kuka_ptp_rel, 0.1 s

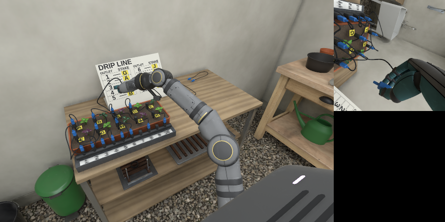R joints 29 43 71 50 -11 45 -106, 669 142 1145, 89 7 -45, -8 100 0, 8, tips 13 28 104, 18 48 106, 3 50 105. Torso joints 417. Base. Camera -5 235 1544, 71 -32 -63, -40 -91 0

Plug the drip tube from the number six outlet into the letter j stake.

PTP_REL {A1 3.16, A2 0.16, A3 1.30, A4 3.51, A5 0.77, A6 -1.82, A7 -1.23}
GRIP(0.0)
